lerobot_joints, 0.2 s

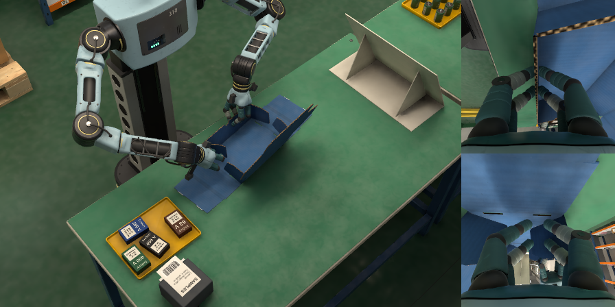R joints 62 44 -89 92 105 -53 -158, 436 -66 847, -12 60 -79, -98 -20 0, 16, tips 19 -16 131, 19 16 131, -19 18 132, -19 -15 131. L joints 27 50 -58 126 -131 75 70, 360 100 853, 14 -30 -94, 99 12 10, 0, tips 19 5 130, 19 -7 130, -19 -7 130, -19 5 131. Torso joints 735. Base. Camera 1423 -817 2500, -46 39 -80, 65 76 -1
{"right_j1.pos": 61.7, "right_j2.pos": 44.1, "right_j3.pos": -88.6, "right_j4.pos": 92.2, "right_j5.pos": 105.0, "right_j6.pos": -52.6, "right_j7.pos": -158.2, "right_grip.pos": 14, "right_thumb_x.pos": 18.5, "right_thumb_y.pos": -16.3, "right_thumb_z.pos": 130.9, "right_index_x.pos": 18.6, "right_index_y.pos": 15.9, "right_index_z.pos": 131.2, "right_middle_x.pos": -18.6, "right_middle_y.pos": 18.0, "right_middle_z.pos": 131.6, "right_ring_x.pos": -18.6, "right_ring_y.pos": -15.4, "right_ring_z.pos": 130.9, "left_j1.pos": 27.2, "left_j2.pos": 49.5, "left_j3.pos": -57.6, "left_j4.pos": 126.4, "left_j5.pos": -130.7, "left_j6.pos": 75.4, "left_j7.pos": 69.6, "left_grip.pos": 0, "left_thumb_x.pos": 18.7, "left_thumb_y.pos": 5.4, "left_thumb_z.pos": 129.9, "left_index_x.pos": 18.6, "left_index_y.pos": -7.1, "left_index_z.pos": 130.3, "left_middle_x.pos": -18.6, "left_middle_y.pos": -7.1, "left_middle_z.pos": 130.5, "left_ring_x.pos": -18.6, "left_ring_y.pos": 5.0, "left_ring_z.pos": 130.8, "t1.pos": 735.1, "forward.pos": 0.0, "left.pos": 0.0, "turn_left.pos": 0.0}

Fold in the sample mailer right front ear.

{"right_j1.pos": 63.4, "right_j2.pos": 48.3, "right_j3.pos": -88.4, "right_j4.pos": 92.9, "right_j5.pos": 108.9, "right_j6.pos": -55.1, "right_j7.pos": -161.3, "right_grip.pos": 18, "right_thumb_x.pos": 18.5, "right_thumb_y.pos": -17.9, "right_thumb_z.pos": 130.8, "right_index_x.pos": 18.6, "right_index_y.pos": 18.3, "right_index_z.pos": 131.1, "right_middle_x.pos": -18.6, "right_middle_y.pos": 25.6, "right_middle_z.pos": 130.8, "right_ring_x.pos": -18.6, "right_ring_y.pos": -17.7, "right_ring_z.pos": 130.6, "left_j1.pos": 27.2, "left_j2.pos": 49.4, "left_j3.pos": -57.7, "left_j4.pos": 126.0, "left_j5.pos": -130.7, "left_j6.pos": 75.2, "left_j7.pos": 69.2, "left_grip.pos": 0, "left_thumb_x.pos": 18.7, "left_thumb_y.pos": -12.7, "left_thumb_z.pos": 120.6, "left_index_x.pos": 18.6, "left_index_y.pos": 28.2, "left_index_z.pos": 103.7, "left_middle_x.pos": -18.6, "left_middle_y.pos": 28.6, "left_middle_z.pos": 103.0, "left_ring_x.pos": -18.6, "left_ring_y.pos": -34.0, "left_ring_z.pos": 96.8, "t1.pos": 734.7, "forward.pos": 0.0, "left.pos": 0.1, "turn_left.pos": 0.0}
